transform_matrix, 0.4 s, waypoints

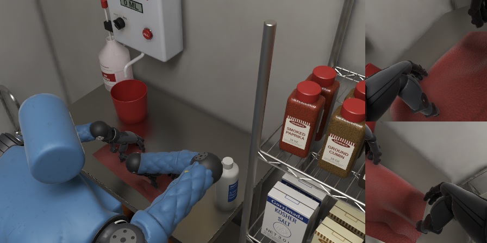R 434 24 959, 1 -4 -100, 99 -15 2, 56, tips 17 10 123, 27 83 125, 6 83 125, -16 83 121. L 474 242 927, 0 0 -100, -98 21 0, 82, tips 16 2 123, 28 -96 125, 6 -96 125, -17 -96 121. Camera -200 -662 2116, 55 49 -68, 64 -77 -4
right matrix: 0.152 0.988 0.010 0.434 0.988 -0.152 -0.037 0.024 -0.035 0.016 -0.999 0.959; gripper: 0.056; thumb: 0.017 0.010 0.123; index: 0.027 0.083 0.125; middle: 0.006 0.083 0.125; ring: -0.016 0.083 0.121
left matrix: -0.210 -0.978 0.004 0.474 -0.978 0.210 0.001 0.242 -0.002 -0.004 -1.000 0.927; gripper: 0.082; thumb: 0.016 0.002 0.123; index: 0.028 -0.096 0.125; middle: 0.006 -0.096 0.125; ring: -0.017 -0.096 0.121

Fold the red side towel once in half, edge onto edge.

right matrix: 0.156 0.988 0.003 0.434 0.987 -0.156 -0.040 0.024 -0.039 0.009 -0.999 0.959; thumb: 0.017 0.010 0.124
left matrix: -0.225 -0.974 0.012 0.472 -0.974 0.225 0.000 0.243 -0.002 -0.011 -1.000 0.914; gripper: 0.081
